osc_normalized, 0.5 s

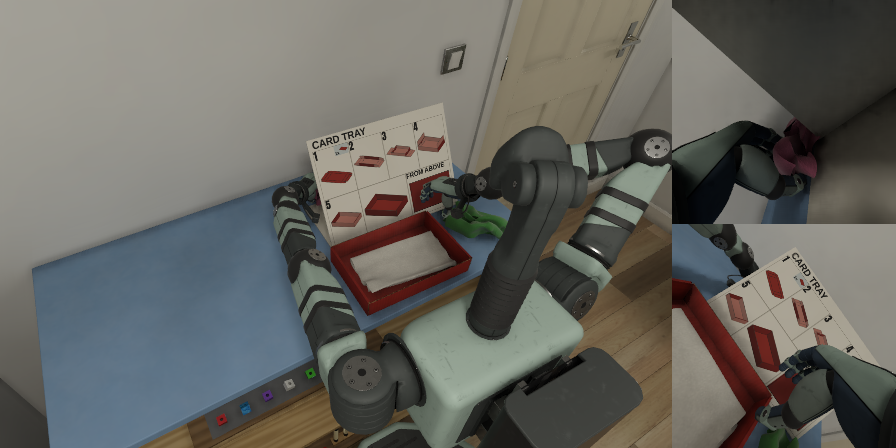R 439 -208 143, 17 3 -98, 97 16 17, 53, tips 13 7 104, 17 72 105, 3 72 105, -11 72 102. L 748 -24 23, 38 -31 -87, -45 76 -47, 31, tips 12 -18 104, 18 -61 106, 3 -62 105, -10 -62 102. Base. Camera -182 391 911, 63 -32 -71, -46 -89 0

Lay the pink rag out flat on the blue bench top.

[0.000, 0.000, 0.000, 0.000, 0.000, 0.000, -0.31, 0.000, 0.000, 0.000, 0.000, 0.000, 0.000, 0.000, 0.000, 0.000, 0.000, 0.000, 0.000, 0.000, 0.006, -0.014, 0.000, 0.000, 0.000, 0.74, 0.002, -0.044, 0.000, 0.000, 0.062, -0.002, 0.000, 0.048, 0.000, 0.000, 0.049, 0.000, 0.000, 0.000, 0.000]
